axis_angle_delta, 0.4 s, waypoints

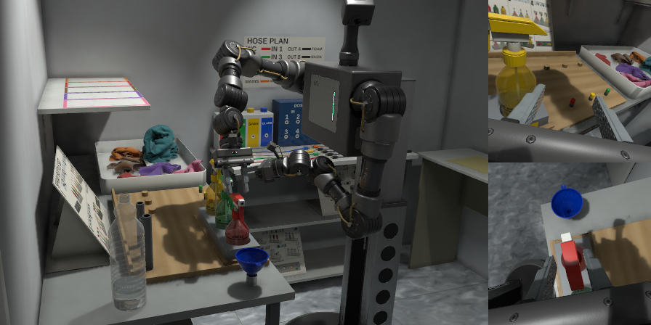R 488 198 219, -2 50 -87, 100 4 0, 40. L 390 -80 173, 82 -50 -27, -52 -86 0, 71. Base. Camera 860 1463 695, -28 -92 -29, -96 29 2

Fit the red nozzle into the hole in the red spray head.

right position: 0.0 0.1 -0.5; gripper: 4.3
left position: 0.8 -1.8 -1.9; rotation: 0.50 0.85 -0.16 8.2; gripper: 7.3
base: 0.0 0.0 0.0
